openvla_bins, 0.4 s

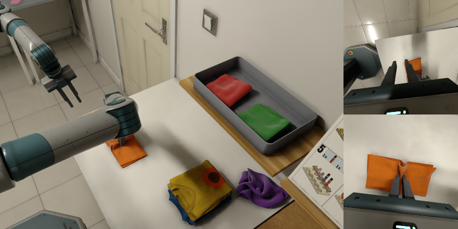R -230 125 1390, 0 68 73, -58 -60 56, 10. L -430 -56 1337, 23 65 73, 82 -53 22, 29. Base. Camera 1115, 0 -69 -73

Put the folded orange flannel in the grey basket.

129 117 115 126 129 129 10 128 128 128 128 128 128 59 128 128 128
